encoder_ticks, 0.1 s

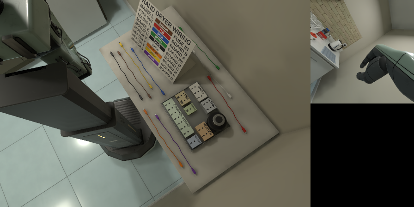R joints -18 7 135 -24 -64 -5, 636 89 1254, 68 -25 -69, 73 22 64, 9, tips 19 36 149, 21 75 150, 8 53 90, -14 48 80. Torso joints 780. Base. Camera -386 -342 2045, 29 2 -96, -19 -98 -8
1844,2123,3586,1774,1319,1989,9,19,36,149,21,75,150,8,53,90,-14,48,80,780,0,0,2048

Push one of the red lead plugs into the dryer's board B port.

1844,2123,3586,1775,1319,1989,9,19,36,149,20,76,150,8,52,90,-14,48,80,780,0,0,2035
